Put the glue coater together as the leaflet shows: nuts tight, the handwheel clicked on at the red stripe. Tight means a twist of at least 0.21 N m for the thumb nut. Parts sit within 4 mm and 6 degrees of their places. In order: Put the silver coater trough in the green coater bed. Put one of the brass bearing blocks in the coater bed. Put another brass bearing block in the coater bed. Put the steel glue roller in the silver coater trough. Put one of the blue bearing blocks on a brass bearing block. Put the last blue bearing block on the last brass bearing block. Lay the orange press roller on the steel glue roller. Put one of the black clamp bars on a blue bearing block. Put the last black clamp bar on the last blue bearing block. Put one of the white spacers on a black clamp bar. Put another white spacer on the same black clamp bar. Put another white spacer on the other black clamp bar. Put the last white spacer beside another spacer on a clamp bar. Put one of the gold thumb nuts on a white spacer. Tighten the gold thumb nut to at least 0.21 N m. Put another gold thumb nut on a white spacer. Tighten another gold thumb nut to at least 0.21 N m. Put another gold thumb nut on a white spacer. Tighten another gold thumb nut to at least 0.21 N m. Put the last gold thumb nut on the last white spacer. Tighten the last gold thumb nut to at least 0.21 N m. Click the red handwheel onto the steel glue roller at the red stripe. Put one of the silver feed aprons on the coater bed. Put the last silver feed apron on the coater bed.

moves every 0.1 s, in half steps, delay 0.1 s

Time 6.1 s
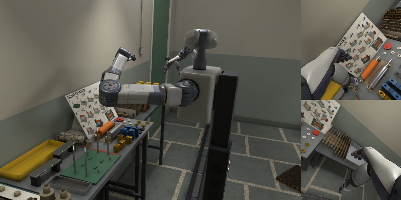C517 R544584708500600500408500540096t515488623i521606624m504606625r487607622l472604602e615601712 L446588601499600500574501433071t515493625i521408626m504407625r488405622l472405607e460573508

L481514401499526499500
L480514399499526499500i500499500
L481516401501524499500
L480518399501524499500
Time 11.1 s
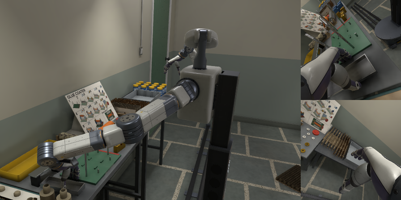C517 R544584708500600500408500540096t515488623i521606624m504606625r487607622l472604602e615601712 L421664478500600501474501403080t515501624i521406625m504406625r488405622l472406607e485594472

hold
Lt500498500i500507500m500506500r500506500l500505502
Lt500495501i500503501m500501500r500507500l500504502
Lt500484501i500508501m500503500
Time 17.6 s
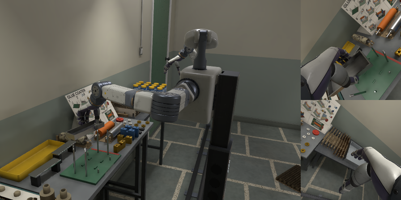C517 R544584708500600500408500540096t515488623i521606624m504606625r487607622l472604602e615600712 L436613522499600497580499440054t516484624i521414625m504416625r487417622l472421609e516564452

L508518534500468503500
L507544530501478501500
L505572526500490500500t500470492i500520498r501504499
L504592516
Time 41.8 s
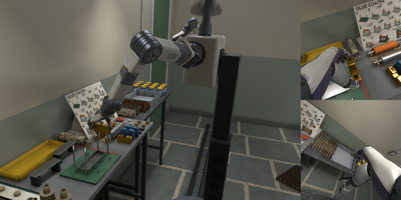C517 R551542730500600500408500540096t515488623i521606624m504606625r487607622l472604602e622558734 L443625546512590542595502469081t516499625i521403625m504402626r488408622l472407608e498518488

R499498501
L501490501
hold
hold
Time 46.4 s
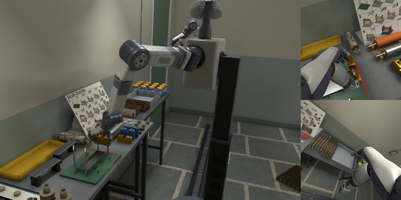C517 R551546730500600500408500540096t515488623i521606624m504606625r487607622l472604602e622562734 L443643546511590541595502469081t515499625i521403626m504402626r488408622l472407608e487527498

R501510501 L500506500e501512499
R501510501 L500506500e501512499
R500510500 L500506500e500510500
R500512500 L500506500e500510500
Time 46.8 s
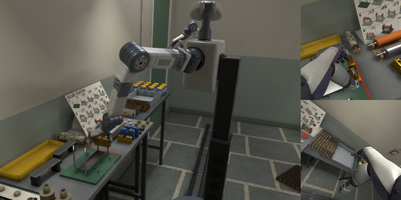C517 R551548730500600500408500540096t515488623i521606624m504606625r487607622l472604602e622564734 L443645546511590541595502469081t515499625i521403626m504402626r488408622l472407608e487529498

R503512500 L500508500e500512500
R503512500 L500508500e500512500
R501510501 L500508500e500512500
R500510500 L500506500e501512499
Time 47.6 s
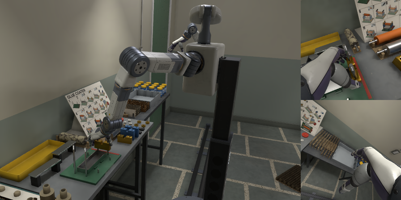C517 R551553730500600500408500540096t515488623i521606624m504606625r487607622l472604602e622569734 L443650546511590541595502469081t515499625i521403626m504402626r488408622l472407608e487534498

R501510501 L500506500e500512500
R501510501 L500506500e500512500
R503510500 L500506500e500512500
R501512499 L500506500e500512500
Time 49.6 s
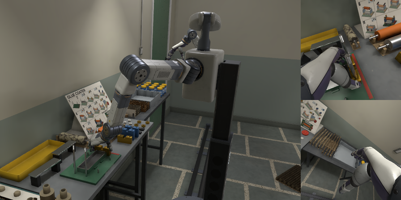C517 R551561730500600500408500540096t515488623i521606624m504606625r487607622l472604602e622577735 L443657546511590541595502469081t515499625i521404626m504403626r488408622l472407608e487541498

hold
L500498500t503467498i499524501m501511500
L500500500
L500502500
L500504500
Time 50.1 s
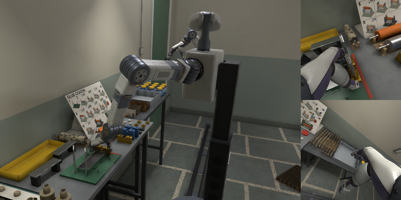C517 R551561730500600500408500540096t515488623i521606624m504606625r487607622l472604602e622577735 L443657546511590541595502469081t515500625i521404626m504403626r488408622l472407608e487541498

L500504500
L500504500
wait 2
L501506501t501483500i499512501m500506500
R499500501 L501504501t499500500i499500500m499500500
Lt500502500i500498500m500498500r500498500l500498499
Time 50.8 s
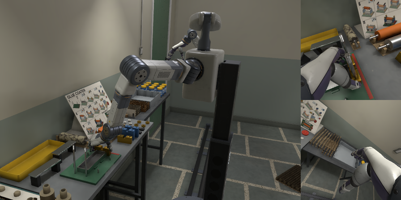C517 R551561730500600500408500540096t515488623i521606624m504606625r487607622l472604602e622577735 L443657546511590541595503469083t515501625i520403625m504402626r488408622l472407608e487542498

L501502499t500503500i500496500m500495500r500495500l500496498
L501496499t501507499i501494499m501492500r500488500l500490495
L500486497t500508499m500494500r500489500
L500476497t500506499m500498499l499491496
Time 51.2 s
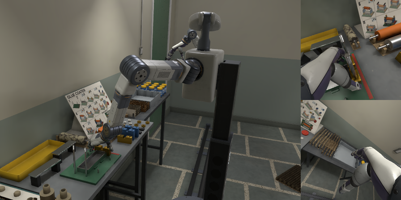C517 R551561730500600500408500540096t515488623i521606624m504606625r487607622l472604602e622577735 L443656546511590541595502469096t515508624i521397625m504395626r488397622l472401605e488541498

L500466497
L499456499
L497450497
L499446496e506446511
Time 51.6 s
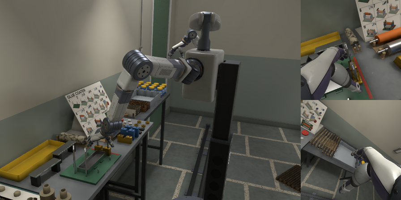C517 R551561730500600500408500540096t515488623i521606624m504606625r487607622l472604602e622577735 L442647546511590541595503470096t515511623i521396624m504395625r488395622l472397603e491533496

L499448496
L500454497
L501460496
L501470496
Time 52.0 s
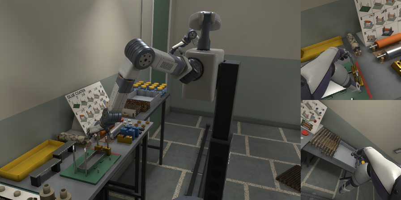C517 R551561730500600500408500540096t515488623i521606624m504606625r487607622l472604602e622577734 L443637545511590541595503470096t515511623i521396624m504395625r488395622l472396603e492523499

L500478497
L500490500
hold
hold
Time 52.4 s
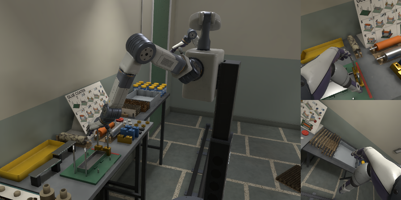C517 R551561730500600500408500540096t515488623i521606624m504606625r487607622l472604602e622577735 L442634544511590541595502470096t515511623i521396624m504395625r488395622l472396603e493520500

hold
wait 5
R500496500 L500496500
R500484500e500484500 L500484500e499482504
R500468500e500468500 L500466500e499464504
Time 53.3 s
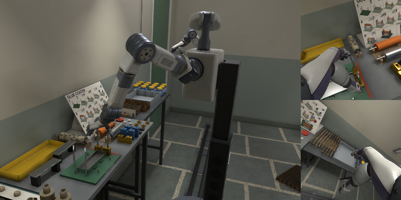C517 R551559730500600500408500540096t515488623i521606624m504606625r487607622l472604602e622575735 L442633544511590541595502470096t515511623i521396624m504395625r488395622l472396603e492519501

R500454500e500454500 L500454500e500452503
R501448499e500448503 L501448499e500448503
R501448499e500448503 L501450499e500450503
R500456500e500454500 L500456500e500456500
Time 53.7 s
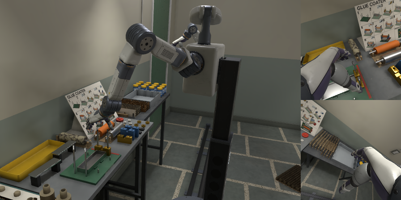C517 R551549730500600500408500540096t515488623i521606624m504606625r487607622l472604602e622565735 L443622544511590541595503470096t515511623i521396624m504395625r488395622l472396603e492508501

R499458501e500458500 L499458501e500458500
R500460500e500460500 L499460501e500460500
R500472500e500474497 L500472500e497470497
Le497488494
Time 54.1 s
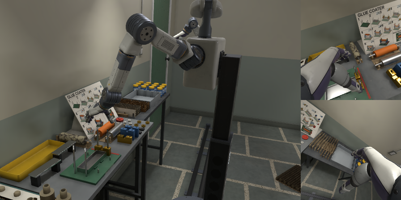C517 R551541730500600500408500540096t515488623i521606624m504606625r487607622l472604602e622557735 L443615544511590541595502469096t515511623i521396624m504395625r488395622l472396603e492500501

hold
hold
hold
hold
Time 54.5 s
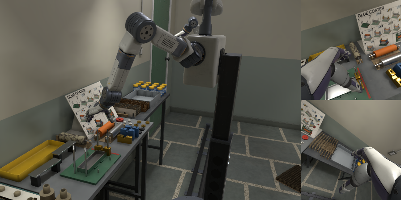C517 R551541730500600500408500540096t515488623i521606624m504606625r487607622l472604602e622557734 L442615544511590541595502469096t515511623i521396624m504395625r488395622l472396603e492500501

hold
hold
hold
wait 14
Le506502492
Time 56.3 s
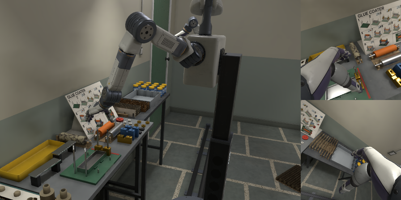C517 R551541730500600500408500540096t515488623i521606624m504606625r487607622l472604602e622557734 L443615544511590541595502469096t515511623i521396624m504395625r488395622l472396603e492500501

Le522514471
Le534526455
Le537530452
Le533528459
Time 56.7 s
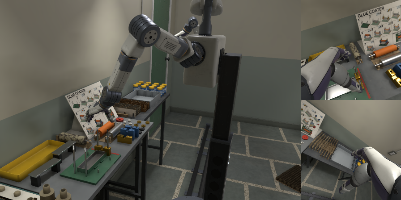C517 R551541730500600500408500540096t515488623i521606624m504606625r487607622l472604602e622557734 L443615544511590541595502470096t515511623i521396624m504395625r488395622l472396603e498505493

Le527526468
Le523522475
L504498507t500498501i500501501m500502500r500501500l501501501e521520479
L511500517e520522480
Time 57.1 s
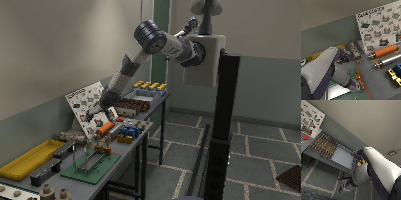C517 R551541730500600500408500540096t515488623i521606624m504606625r487607622l472604602e622557734 L443614545511590541595502469096t515511623i521396625m504396625r488396622l472396603e503509487

L518500527e521528479
L525500537
L532500550500498500500
L539500563499498499500
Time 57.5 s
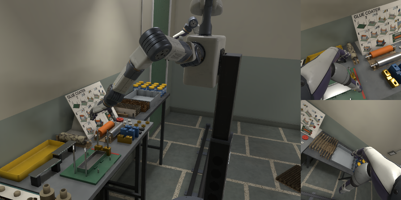C517 R551541730500600500408500540096t515488623i521606624m504606625r487607622l472604602e622557735 L448615552511590541595502470096t515509624i521397625m504397625r488396622l473399604e509518481

L546500575
L551500584500498497500
L553502588
L553506591
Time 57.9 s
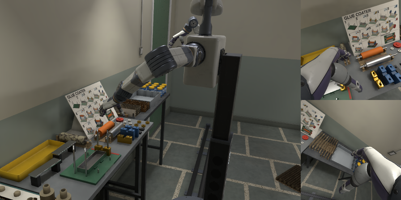C517 R551541730500600500408500540096t515488623i521606624m504606625r487607622l472604602e622557735 L458615569512590541596501471096t515509624i521397625m504397625r488396622l473399604e512533478

L549520581500498500500
L540536567
L532548553499498499500
L521550536
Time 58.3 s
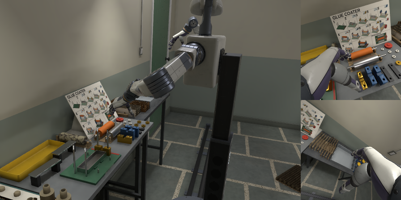C517 R551541730500600500408500540096t515488623i521606624m504606625r487607622l472604602e622557735 L467621584511591541596500473096t515509624i521397625m504397625r488396622l473399604e512555482

L512544521
L506534511
L503522506
hold
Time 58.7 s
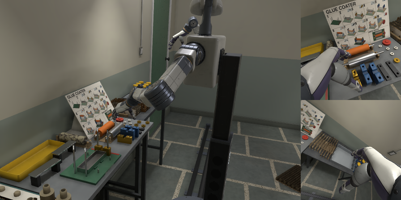C517 R551541730500600500408500540096t515488623i521606624m504606625r487607622l472604602e622557735 L469629587511591541596500473096t515509624i521397625m504397625r488396622l473399604e513564485

hold
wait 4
L499500499
hold
hold
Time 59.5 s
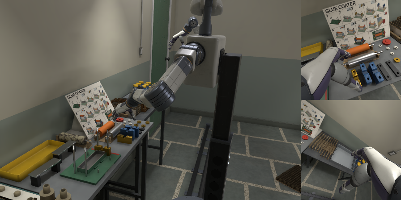C517 R551541730500600500408500540096t515488623i521606624m504606625r487607622l472604602e622557735 L469629587511591541596500473096t515509624i521397625m504397625r488396622l473399604e513564485

hold
L499508501
L499518501
L500526500
L500528500
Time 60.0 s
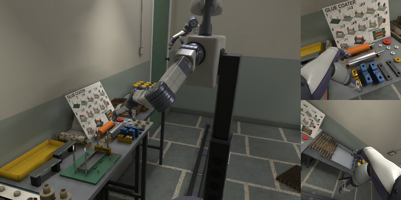C517 R551541730500600500408500540096t515488623i521606624m504606625r487607622l472604602e622557735 L468631587511591541596500473096t515509624i521397625m504397625r488396622l473399604e514566485

L500534500
L501540501
L501546501500498500500
L500550503
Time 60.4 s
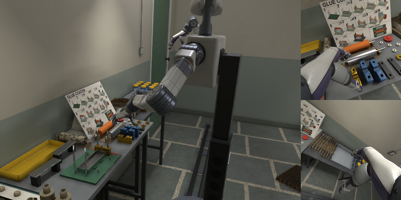C517 R551541730500600500408500540096t515488623i521606624m504606625r487607622l472604602e622557735 L468639588511591541596500473096t515509624i521397625m504397625r488396622l473399604e516571487

L499552501
L500552500
L500548500500500500500
L499542501
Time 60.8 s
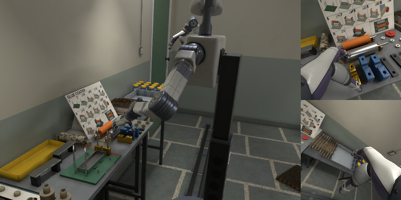C517 R551541730500600500408500540096t515488623i521606624m504606625r487607622l472604602e622557735 L468650588511591541596500473096t515509624i521397625m504397625r488396622l473399604e518578490

L497536500
L499534499
L501528499
L501522499
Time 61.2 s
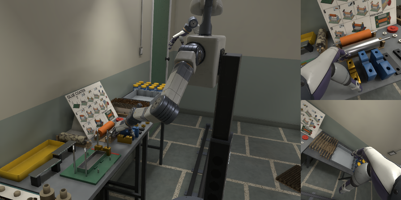C517 R551541730500600500408500540096t515488623i521606624m504606625r487607622l472604602e622557735 L468658588511590541596500473096t515509624i521397625m504397625r488396622l473399604e520582493

L499516499
L499510501
hold
hold
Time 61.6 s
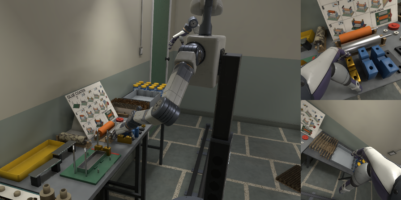C517 R551541730500600500408500540096t515488623i521606624m504606625r487607622l472604602e622557735 L468660588511591541596500473096t515509624i521397625m504399625r488396622l473399604e520584494

L499502501m500498500
hold
Lm500497500
hold
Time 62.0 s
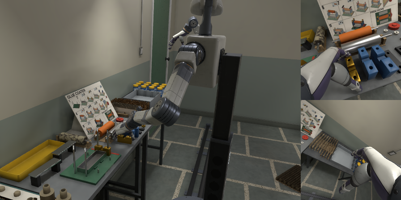C517 R551541730500600500408500540096t515488623i521606624m504606625r487607622l472604602e622557735 L468661588511591541596500474095t515508624i521397625m504399625r488396622l473399604e521584494

Lt500494500i500504500m500505500r500505500l500504502
Lt500489500i500511500m500511500r500511500
Lt500492500i500509500m500505500r500506500
Lt500492502i500501501m500499500r500502500
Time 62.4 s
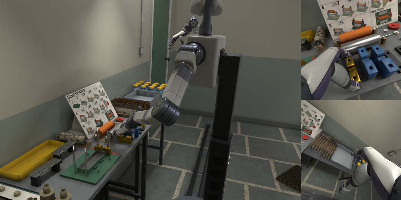C517 R551541730500600500408500540096t515488623i521606624m504606625r487607622l472604602e622557735 L468661588511591541596500474084t515504624i521404625m504404626r488405622l473404606e520584494

Lt501478503i499506503m500502500
Lt501464501i499515503m501507500
Li499518502
Lt501467499i499520502m500510500r500501500l499501500
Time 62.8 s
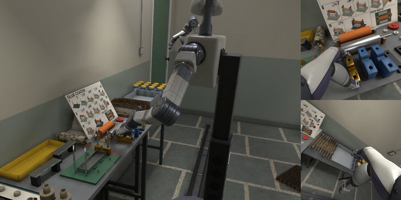C517 R551541730500600500408500540096t515488623i521606624m504606625r487607622l472604602e622557735 L468660588511591541596500473083t515500626i521402626m504402625r488404622l473404607e520584494

Lm500511500
hold
hold
L500492500
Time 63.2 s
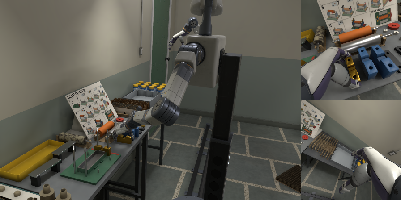C517 R551541730500600500408500540096t515488623i521606624m504606625r487607622l472604602e622557735 L468661588511591541596500473082t515500626i521403626m504402625r488405622l473408608e520583494

L501480499
L500466500
L500456500
L500440497
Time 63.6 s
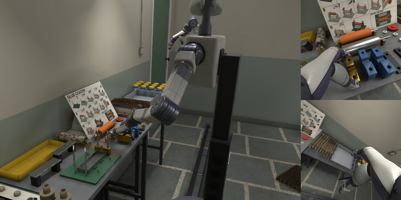C517 R551541730500600500408500540096t515488623i521606624m504606625r487607622l472604602e622557735 L468655587511591541596500474082t514500625i520402626m503402625r488405622l473408608e519581492

L500430494e480454477
L497424491e478446474
L495418486e478436474
L490408482500502500500e478424471
